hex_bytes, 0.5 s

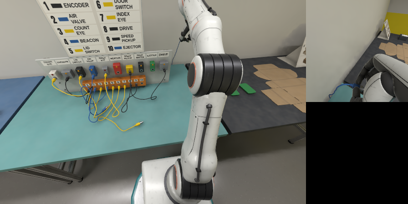R 222 299 810, -22 87 44, 94 6 34, 0, tips 25 52 154, 26 81 156, 10 64 88, -14 61 79, -31 59 72. Base. Head -8 49. Camera 1410, 0 75 66, 100 0 0

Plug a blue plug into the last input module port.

9197BB72B807826806FFF8067FE806800800800800800800800800800800800800800800800800800
